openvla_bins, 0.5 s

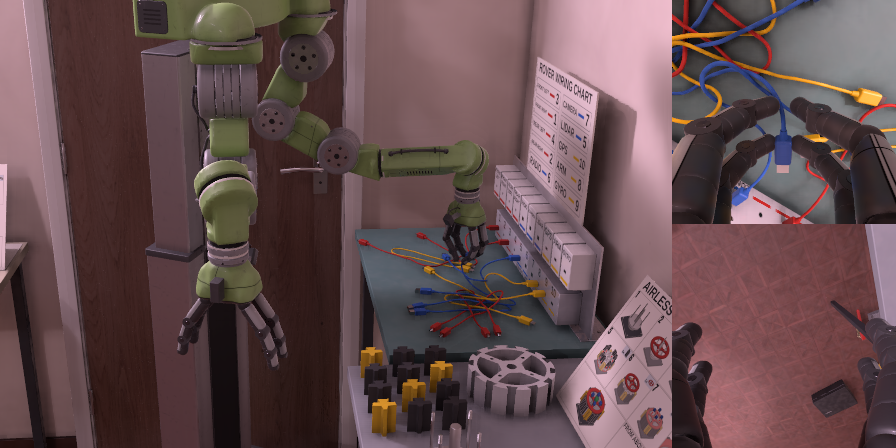R -159 190 1301, -1 93 37, 96 12 -27, 126, tips 18 -74 147, 18 74 147, -18 74 147, -18 -74 147. L 318 78 2107, 2 92 40, -74 -25 62, 8, tips 18 12 146, 18 -12 147, -18 -14 147, -18 13 147. Base. Camera 918, 1 -93 -37

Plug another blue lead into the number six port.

128 128 128 128 128 128 255 128 128 128 128 128 128 128 128 128 128 128 128 139 129 130 130 194 151 16 128 128 128 128 128 128 128 130 127 128 127 127 128 128 128
